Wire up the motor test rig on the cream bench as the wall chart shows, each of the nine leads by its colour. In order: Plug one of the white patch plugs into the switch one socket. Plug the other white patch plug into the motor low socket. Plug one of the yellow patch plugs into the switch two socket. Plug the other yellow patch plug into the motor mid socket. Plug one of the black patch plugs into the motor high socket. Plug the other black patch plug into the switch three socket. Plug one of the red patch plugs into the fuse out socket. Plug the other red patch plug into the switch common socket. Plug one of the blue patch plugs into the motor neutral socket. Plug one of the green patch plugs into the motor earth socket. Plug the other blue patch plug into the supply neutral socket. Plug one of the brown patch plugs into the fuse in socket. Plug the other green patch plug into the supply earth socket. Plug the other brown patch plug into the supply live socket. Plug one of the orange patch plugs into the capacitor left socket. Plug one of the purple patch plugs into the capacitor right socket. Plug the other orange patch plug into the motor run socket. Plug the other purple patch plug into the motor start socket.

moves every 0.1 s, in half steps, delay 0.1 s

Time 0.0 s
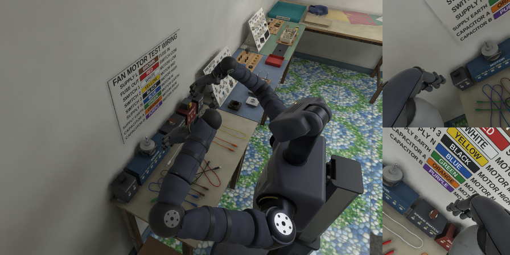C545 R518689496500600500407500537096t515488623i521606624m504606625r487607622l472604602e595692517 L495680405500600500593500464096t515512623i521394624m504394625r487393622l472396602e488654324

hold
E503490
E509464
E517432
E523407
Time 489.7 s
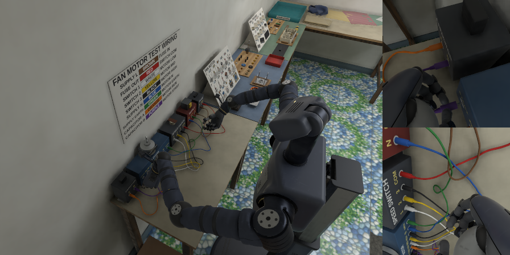C545 R521755512417508445504600508011t517529606i517565608m507544574r490541566l479538559e629689514 L447780436477583551539460583001t517466606i519444608m507456566r490458559l478459554e496720359

Lr500499498
Ll500500499
Lt502488494i502511493m500500501r500501500l501500500
L496502501t503481489i504518488
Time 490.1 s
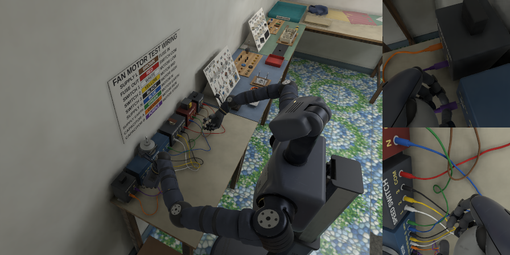C545 R521755512417508445504600508011t517529606i517565608m507544574r490541566l479538559e629689514 L447780436477583551539460583000t517465606i519444608m507456564r490457557l478458552e496720359

Lt503479487i504520486m499500500
L496502501m500500499r500499499
Lt504478486i505520485l500500499
L496502501
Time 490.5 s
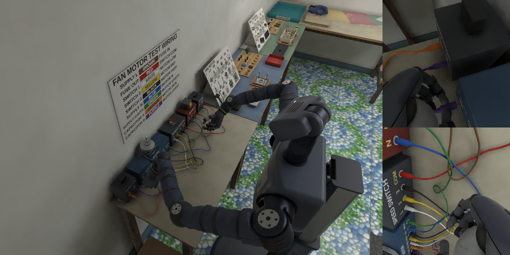C545 R521755512417508445504600507011t517529606i517565608m507544574r490541566l479538559e629689514 L447780436477583551539460583000t517465606i519444609m506456564r490457557l479458552e496720359

L496502501m500499499
L494502503
L491502503
L487500504
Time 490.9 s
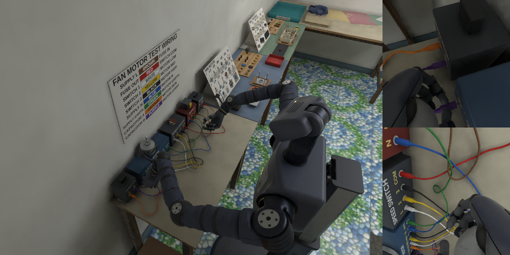C545 R521755512417508445504600508011t517529606i517565608m507544574r490541566l479538559e629689514 L447780436477583551539460583000t517465606i518444609m507455563r490457556l478458551e496719360

L486500505
L486502505
L486502505
L486502505
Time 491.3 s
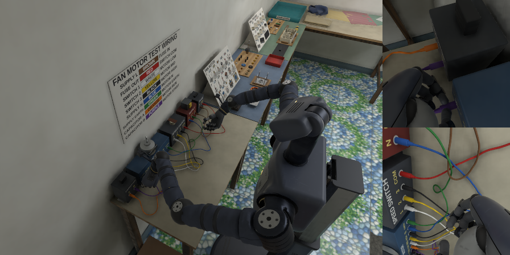C545 R521755512417508445504600508011t517529606i517565608m507544574r490541566l479538559e629689514 L445781437477583551539460583000t517465606i518444609m507455563r490457556l478458551e496719361

L486500505
L484500507
L480500508
L479500509
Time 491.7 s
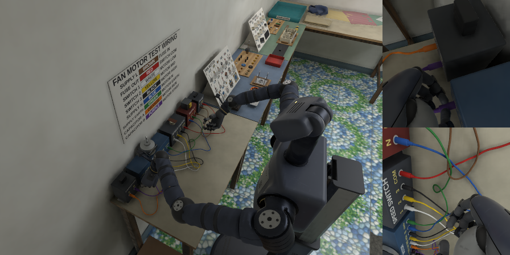C545 R522754512417507445504600508011t517529606i517565608m507544574r490541566l479538559e629689514 L445781437477583551539460583000t515464606i518444609m507455563r490457556l478458551e497719362

L480500508
hold
L481500507
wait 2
L484500504
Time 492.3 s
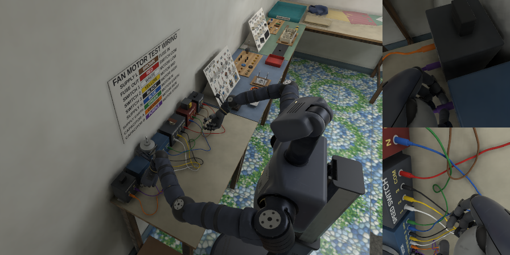C545 R522754512417507445504600508011t517529606i517565608m507544574r490541566l479538559e629689514 L444781438477583551538460583000t514464605i518444609m507455563r490457556l478458551e497718363

L487500504
L490500501
L493500498
L497498497
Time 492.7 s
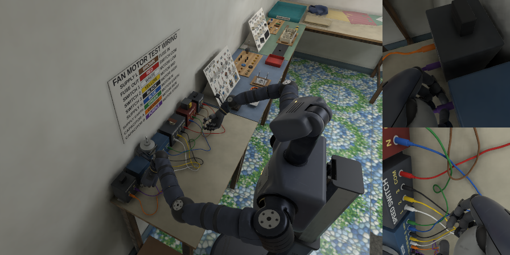C545 R521754512417508445504600508011t517529606i517565608m507544574r490541566l479538559e629689514 L444781438477583551539460583000t514464605i518444609m507455563r490457556l478458551e497719363

L500498497
L503498494
L506498494e495496491
L506498494
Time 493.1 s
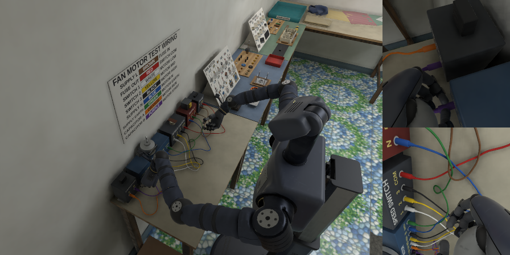C545 R521755512417508445504600507011t517529606i517565608m507544574r490541566l479538559e629689514 L445781437477583551539460583000t515464606i518444609m507455563r490457556l478458551e496719361

hold
hold
L501498499
hold
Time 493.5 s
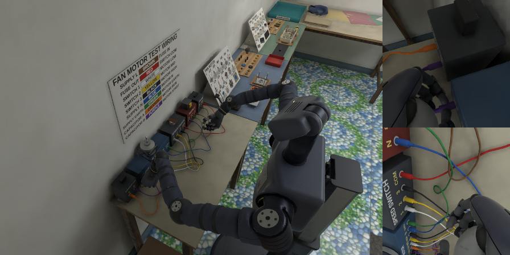C545 R521755512417508445504600507011t517529606i517565608m507544574r490541566l479538559e629689514 L445781437477583551539460583000t516464606i518444609m507455563r490457556l478458551e496718361

hold
hold
Lt503479486
L501498499
hold
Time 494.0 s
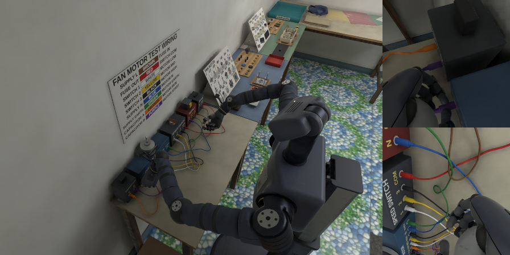C545 R521755512417508445504600507011t517529606i517565608m507544574r490541566l479538559e629689514 L445781437477583551539460583000t516464606i518444609m507455563r490457556l478458551e496718361

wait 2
Lt502485492i503514491
Lt501496498i501504498
Lt500501500i500499500
Lt500503500i499498500
L500500500t500504501i499497499
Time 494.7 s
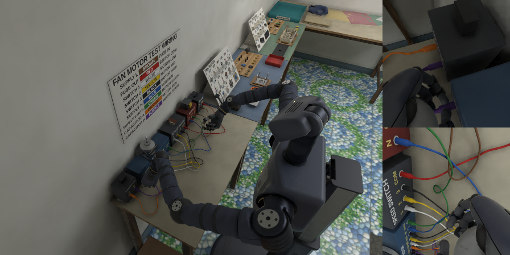C545 R521755512417508445504600507011t517529606i517565608m507544574r490541566l479538559e629689514 L445780437477583551539460583001t516465606i519443609m507455563r490457556l478458551e496718361

Lt500505501i499494499m500500501r500500501l500500501
Lt501505501i499492499m500501505r500501502l500501503
Lt501503499i499494499m500502507r500502506
Lt501501499m500502508r500501504l501502505
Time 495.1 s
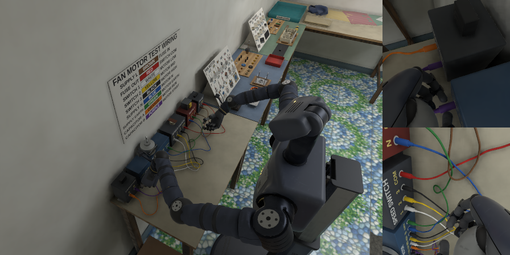C545 R521755512417508445504600507011t517529606i517565608m507544574r490541566l479538559e629689514 L445780437477583551539460583009t516470607i518437608m507455564r490457557l478459552e496718361

Li500500499m500500506l500501504
Li500501500m500500504r500500502l500500503
Ll500500502
Lr500500502
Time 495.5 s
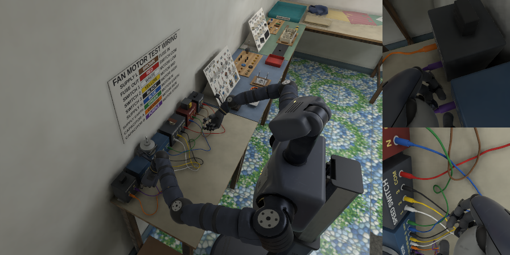C545 R521755512417508445504600507011t517529606i517565608m507544574r490541566l479538559e629689514 L445780437477583551539460583011t517471606i517435608m507457573r490459562l478460557e496718361

Lm500500501r500500502l500500502
hold
Lr500500502l500500501
Lr500501502
L502496496
L506486489
L512474478
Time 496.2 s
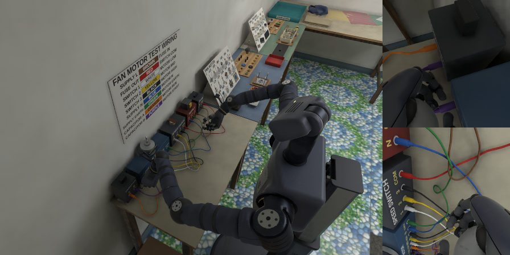C545 R521755512417508445504600507011t517529606i517565608m507544574r490541566l479538559e629689514 L445780437477583551539460583010t517471606i517435608m507457574r490460566l478460559e496718361

L519462468
L523460461
L525466462500502500500
L525476468500504500500
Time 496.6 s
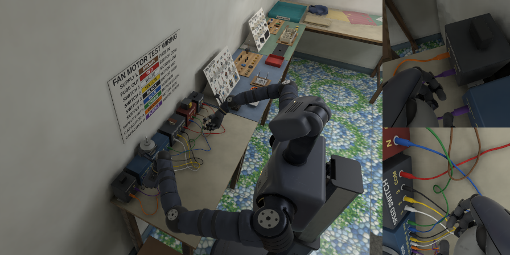C545 R521755512417508445504600507011t517529606i517565608m507544574r490541566l479538559e629689514 L449773431477583551539460583010t517471606i517435608m507457574r490460566l478460559e492718351

L520484475501504499500
L515490483
hold
hold
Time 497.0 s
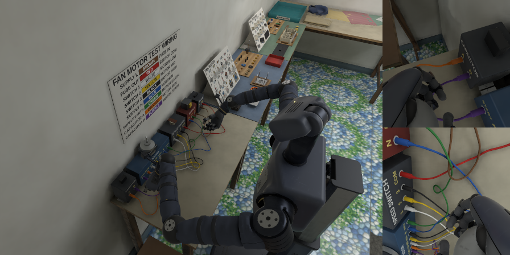C545 R521755512417508445504600507011t517529606i517565608m507544574r490541566l479538559e629689514 L453769425478582552540459582010t517471606i517435608m507457574r490460566l478460559e491718344

hold
hold
R508494500501500499500t499494501i499506500 L509494486499502499500t500506500i499494500e493492484
R518490499506500497500t498488502i498514501 L518486469497504500500t498514502i498486501
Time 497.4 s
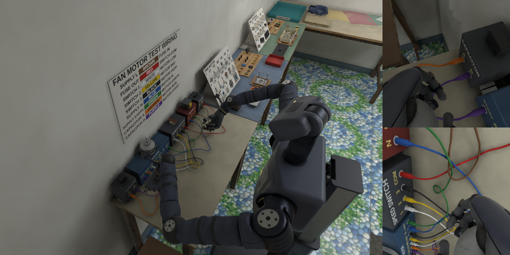C545 R521755512417508445504600507011t517529606i517565608m507544574r490541566l479538559e629689514 L454769425478583552540459582010t517471606i517435608m507457574r490460566l478460559e491718343

R526484498507500496500t497484509i498521513 L528476451497506500500t498515509i498479513
R531482498507500496500t499481516i499521517 L535470439496508498500t499518516i499479517
R535482499507500496500t501473515i500521513 L537466434496510498500t499525514i500479513
R537482501506500494500t501477507i501514504 L540464434496510498500t500524507i500482503
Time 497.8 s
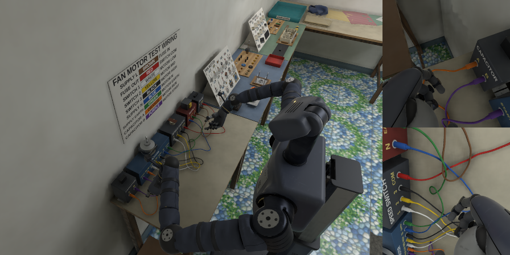C545 R526752512417512446507599512039t515512616i515588621m507544574r490541566l479538559e633684513 L459764415481584551544461581038t515488616i515413621m507457574r490460566l478460559e489717333

R538480502507500493500t500485500i500511498 L538466436494508497500t501516501e497482439
R540476501509500495500t499494499i500505498 L535468439494508497500t500506500e498480441
R540476498510500496500 L535468439496508498500t500502500e501482441
R540476498509498495500 L538466436496508498500i500499500
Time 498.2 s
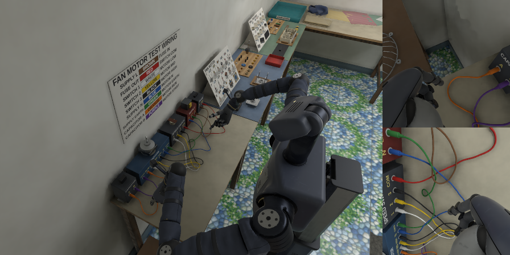C545 R535748513417519447511598518068t516489623i515601625m507544574r490541566l479538559e639676511 L468757401485586549549463579071t516512623i515395624m507457574r490460566l478460559e488714319

R538476499509498495500 L537466434494510497500
R535478499509500495500 L537472437494510497500
R531482498507500496500 L531476446496508498500
R528484498507500496500 L525478454496506498500
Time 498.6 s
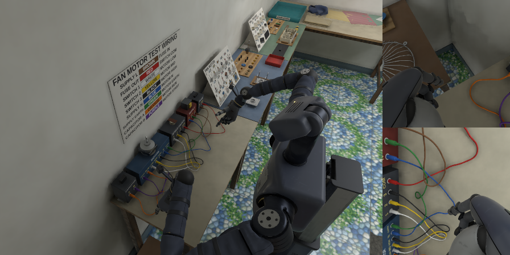C545 R543743513418526448515596525069t515488623i515601625m507544574r490541566l479538559e644667506 L476750387489587547554465577072t515512623i515394624m507457574r490460566l478460559e490710306

R527486499506500494500 L521484466
R523488500504500496500 L515490478499502499500
R513494502 L506496489
hold
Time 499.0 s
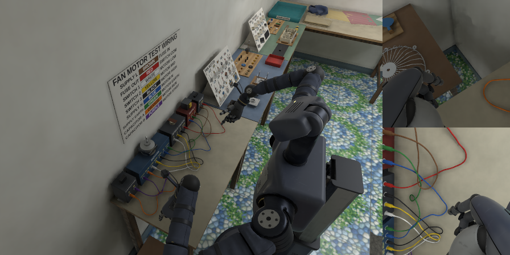C545 R549740512419531450518594529069t515488623i515601625m507544574r490541566l479538559e648661503 L481746379491588546556466576072t515512623i515394624m507457574r490460566l478460559e492708299

L500500500
hold
hold
L500500500
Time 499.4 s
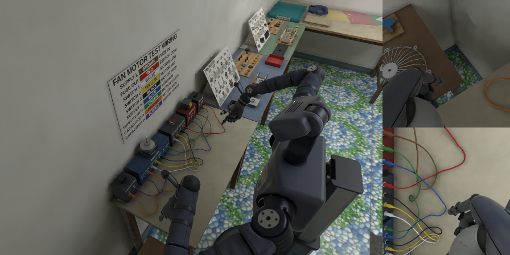C545 R549740513419531450518594529069t515488623i515601625m507544574r490541566l479538559e648661502 L481746379492588546556466576072t515512623i515394624m507457574r490460566l478460559e492708299

hold
hold
hold
hold
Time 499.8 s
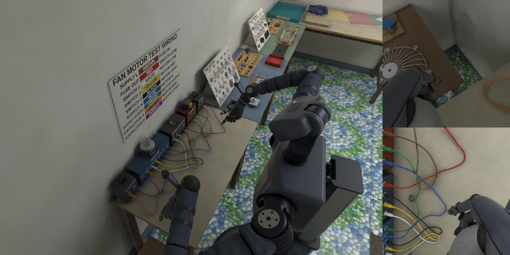C545 R549740513419531450518594529069t515488623i515601625m507544574r490541566l479538559e648661502 L481746379492588546556466576072t515512623i515394624m507457574r490460566l478460559e492708299

hold
hold
hold
hold
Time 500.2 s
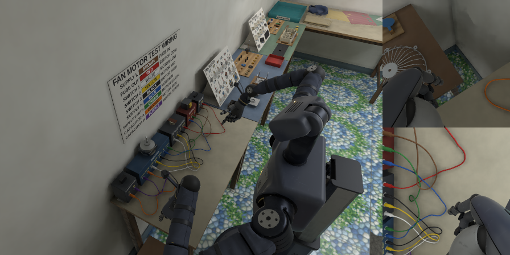C545 R549740513419531450518594529069t515488623i515601625m507544574r490541566l479538559e648661502 L481746379492588546556466576072t515512623i515394624m507457574r490460566l478460559e492708299

done
